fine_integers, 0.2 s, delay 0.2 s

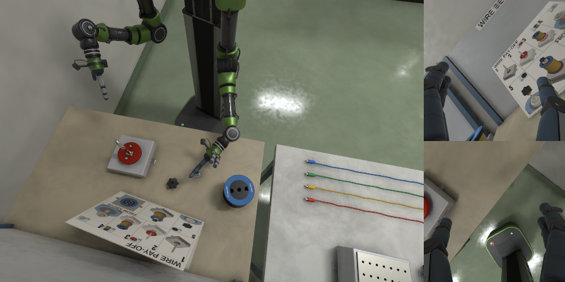R 474 -235 1065, 34 -6 -94, -45 -88 -11, 126, tips 0 -75 146, 12 74 147, -12 74 147. L 554 380 1013, 87 9 49, 47 -48 -74, 126, tips 0 75 146, 12 -74 146, -12 -74 147. Base. Camera 719 539 1836, -33 -21 -92, -52 85 -1
47351,-23528,106538,-29748,7493,-5410,12610,0,-7492,14556,1151,7368,14672,-1152,7367,14672,55409,37953,101313,-11159,5493,-18046,12610,0,7510,14552,1151,-7404,14648,-1151,-7401,14668,0,0,0

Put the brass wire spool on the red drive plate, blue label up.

47330,-23560,106543,-29739,7491,-5409,12610,0,-7483,14560,1151,7360,14675,-1151,7360,14675,52788,40932,99809,-15057,-2516,-17614,12610,0,7531,14544,1151,-7451,14675,-1151,-7395,14673,-13,0,-1
